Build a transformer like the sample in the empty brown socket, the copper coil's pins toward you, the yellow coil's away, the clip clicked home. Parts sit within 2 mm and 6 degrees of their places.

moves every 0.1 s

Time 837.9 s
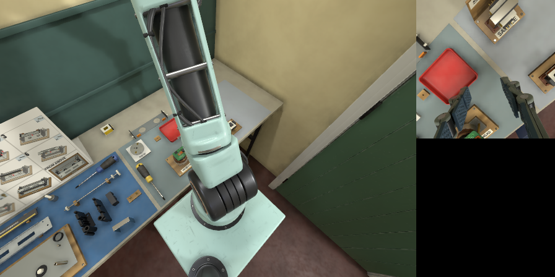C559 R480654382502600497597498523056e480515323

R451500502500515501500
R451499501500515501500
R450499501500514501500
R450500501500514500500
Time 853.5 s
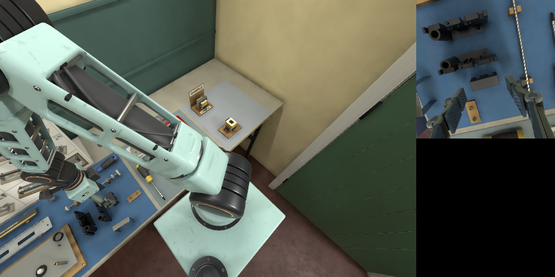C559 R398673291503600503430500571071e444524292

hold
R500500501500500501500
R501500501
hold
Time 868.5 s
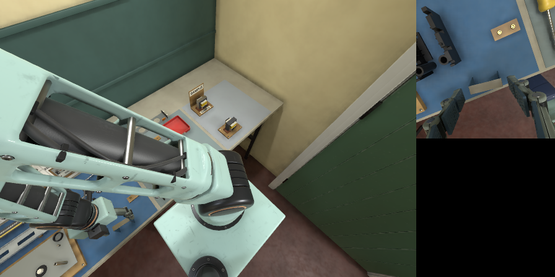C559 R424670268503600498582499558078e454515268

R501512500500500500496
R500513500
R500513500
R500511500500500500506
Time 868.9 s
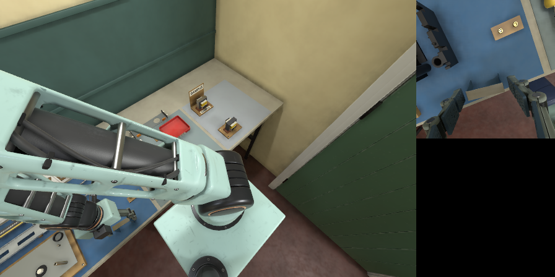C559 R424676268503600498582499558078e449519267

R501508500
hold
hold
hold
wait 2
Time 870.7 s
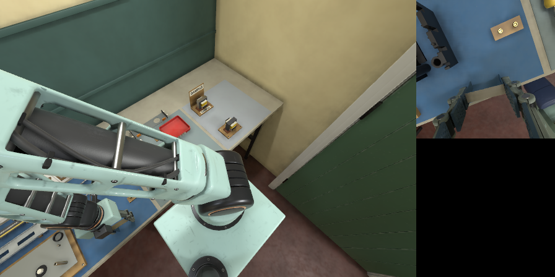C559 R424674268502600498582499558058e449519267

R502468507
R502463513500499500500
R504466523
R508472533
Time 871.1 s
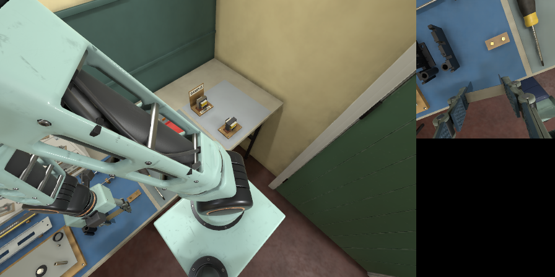C559 R425659276502600498581500559058e462509272

R511477538500499499500
R513480539
R514483540
R514485541501499499500
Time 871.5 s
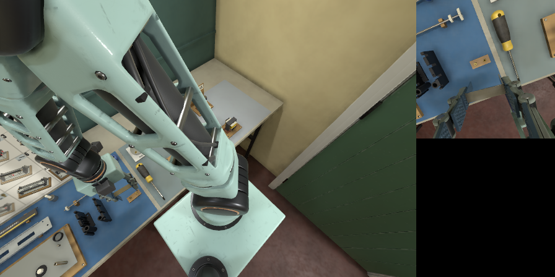C559 R431650293502600497580500560058e474503280

R517488541
R520489539501499500500
R523492538
R524494537501499499500
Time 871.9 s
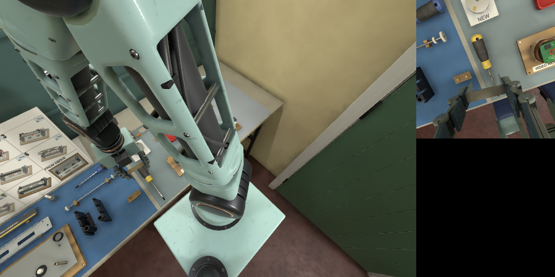C559 R440646311502600497579500561058e482501285

R526497535500499499500
R529499532500499500500
R532498531501498500500
R532497532
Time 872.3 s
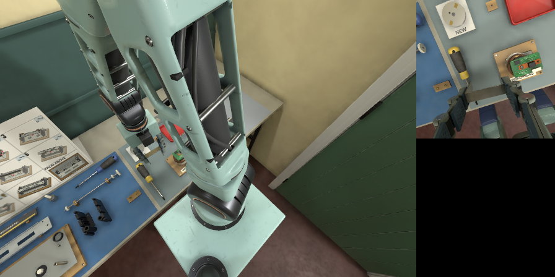C559 R453645325502600497578500563058e488500288

R533498532501499499500
R533498532
R534498531501499499500
R535498530501498499500
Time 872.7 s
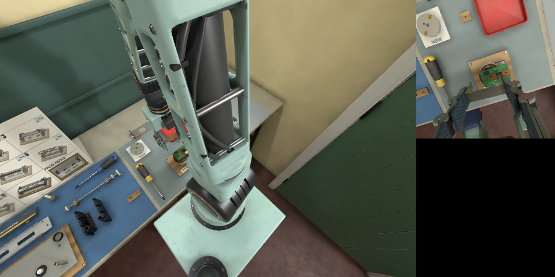C559 R467644339502600498577500564058e492500291

R535499530
R534499531500499499500
R535499531
R536499529501499499500
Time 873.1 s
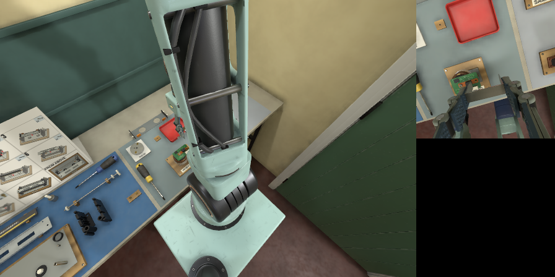C559 R481643351502600497576500565058e493501296

R537500527501499499500e499504514
R537501527
R536502526500499499500
R537503526
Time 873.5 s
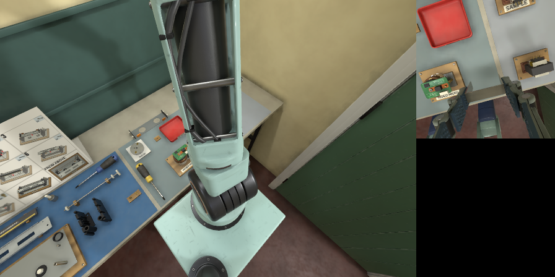C559 R499644364503600497574500567058e493503304

R539506525501499500500
R540508523501499500500
R540510521
R539514521501499499500
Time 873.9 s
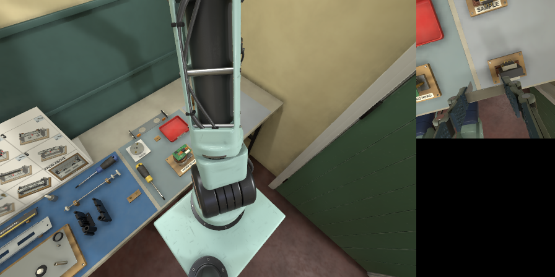C559 R516648375502600498574500568058e497507316

R535519520
R530523517
R521522511
R512518505
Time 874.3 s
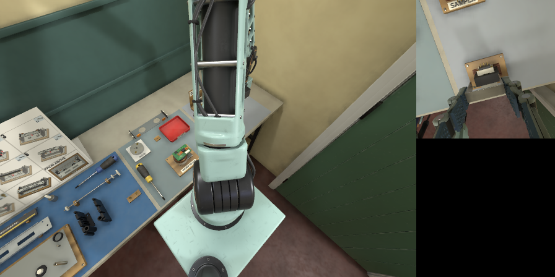C559 R528657381503600498573500568058e502514329

R504509502
R500502501500499500500
hold
R500500499500500500500
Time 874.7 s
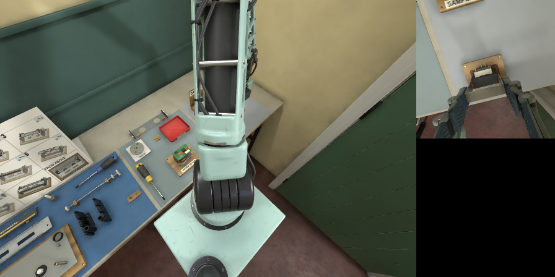C559 R528659382503600498573499569058e503516331

hold
hold
R499501500
hold
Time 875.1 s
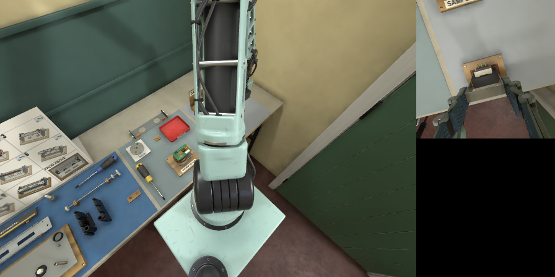C559 R528659382503600498573499569058e503516331

R500501500
R500501500
R500501500
R500501500
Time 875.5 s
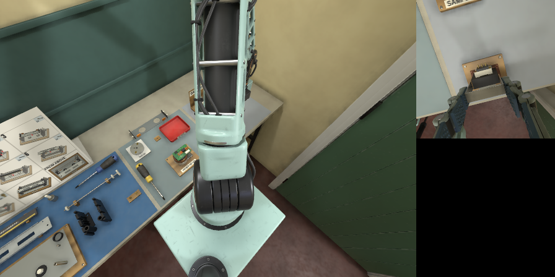C559 R528659381503600498573499569058e503516331

R500502500
hold
R500501500
R500502499
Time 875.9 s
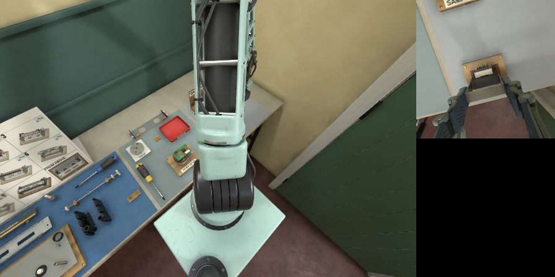C559 R528660381503600498573499569058e503516332

R500503500
R500504500
R500505500
R500505500
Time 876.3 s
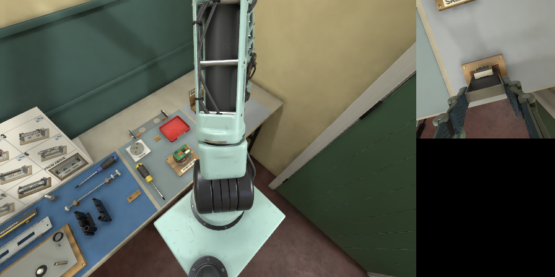C559 R528662381503600498573499569058e503517333

R500504500
R500504500
R499505500
R499505501
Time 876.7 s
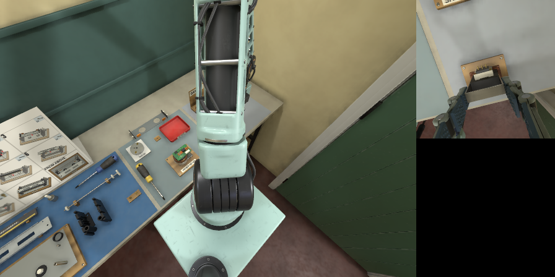C559 R528664381503600498573499569058e504518334

R500504501
R500504500
R500505500
R500505500
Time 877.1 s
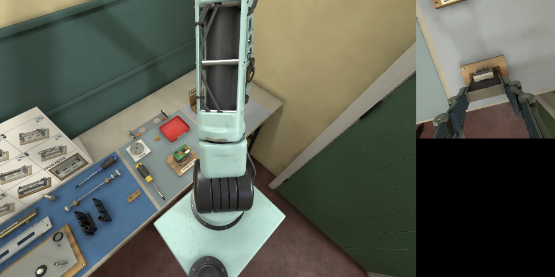C559 R528666382503600498573499569058e504519335

R500504500
R500504500
R500505499
R500505500
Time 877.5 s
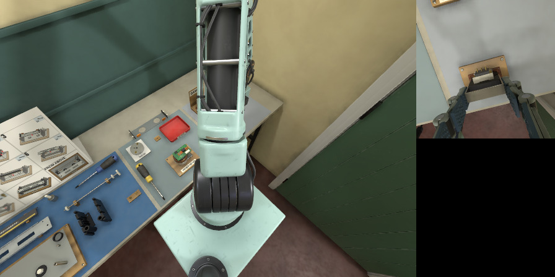C559 R528668382503600498573499569058e504521337

R500504499
R500504499
R500505499
R500505500
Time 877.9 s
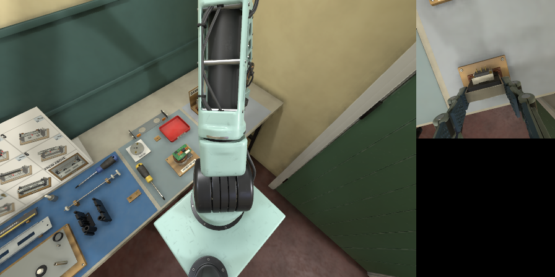C559 R528670381503600498573499569058e505522338

hold
hold
R500500500
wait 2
R500501500
R500502500
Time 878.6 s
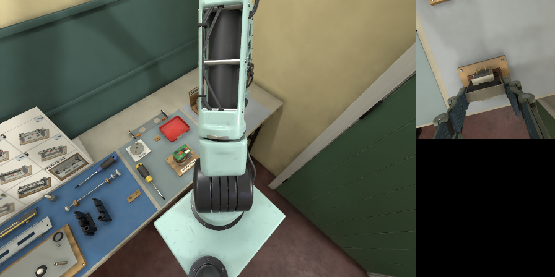C559 R528671381503600498573499569058e505522339

hold
R500501500
R500502500
hold
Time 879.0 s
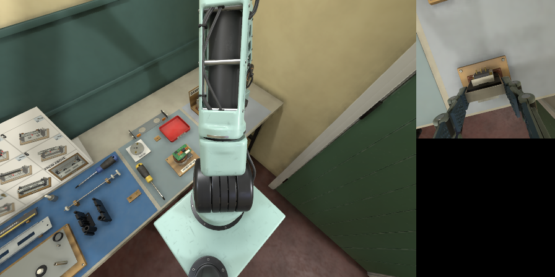C559 R528672381503600498573499569058e506523339

R500502500
hold
R500502500
hold
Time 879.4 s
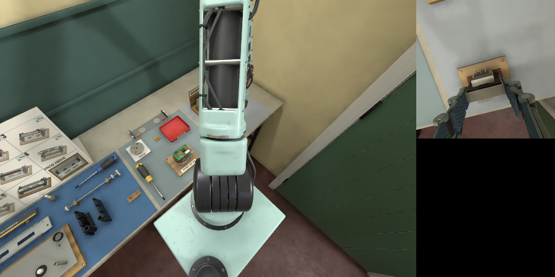C559 R528672381503600498573499569058e506523340

R500502500
hold
R500502500
hold
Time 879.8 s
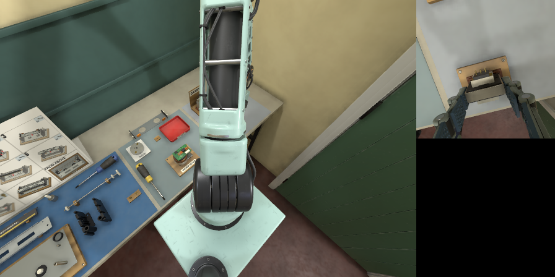C559 R528673382503600498573499569059e506524340

R500500500
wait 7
R500499500
hold
hold
R500498500
hold
R500500500
hold
hold
hold
hold
hold
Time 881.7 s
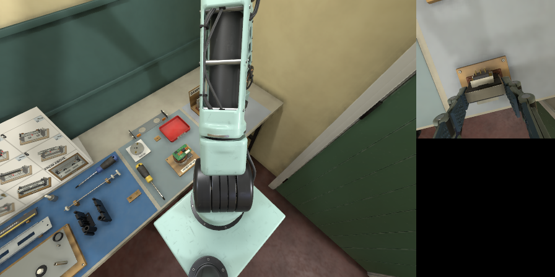C559 R528673382503600498573499569058e506524340

R500500500500500500519
hold
hold
hold
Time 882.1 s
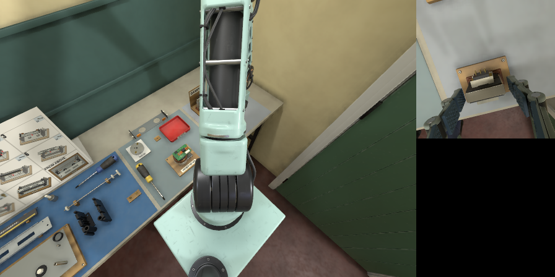C559 R528673382503600498573499569078e506524340

R500499500
R500493499
R499485499500500500507
R499476499
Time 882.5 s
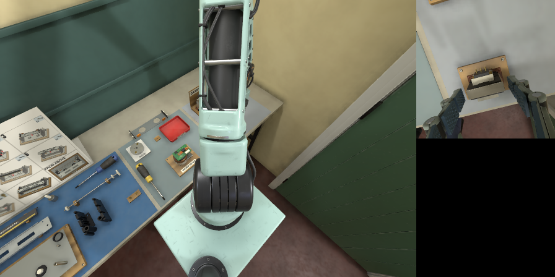C559 R528670381503600498573499569078e505521338

R500469500500500500514
R500467500
R500468501499500500513
R499467501
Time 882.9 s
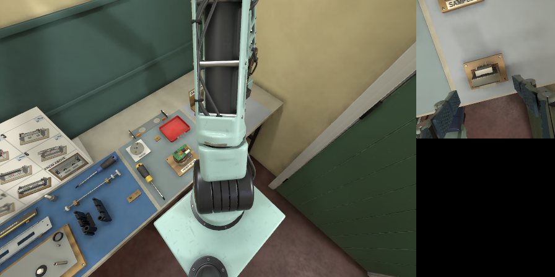C559 R528656381503600498573499569098e503514328

R499466501500500500512
R500473501
R501481501
R501491500
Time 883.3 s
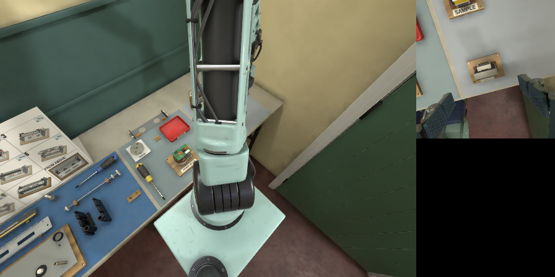C559 R528644382503600499573499569109e502509320

hold
R500500500
hold
hold
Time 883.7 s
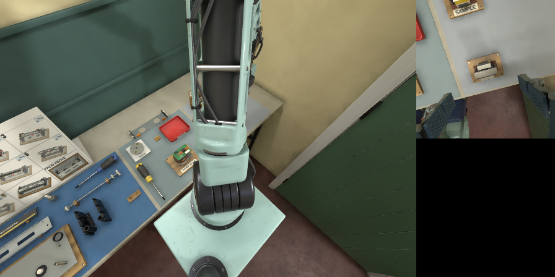C559 R528643382503600498573499569109e502509320

hold
hold
hold
hold
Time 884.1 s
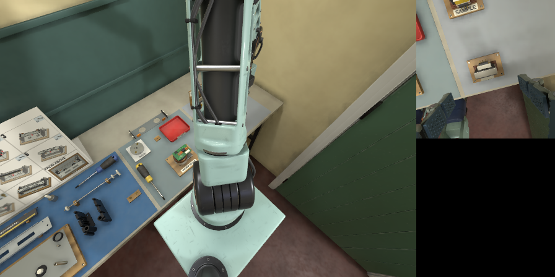C559 R528643382503600498573499569109e502509320

done
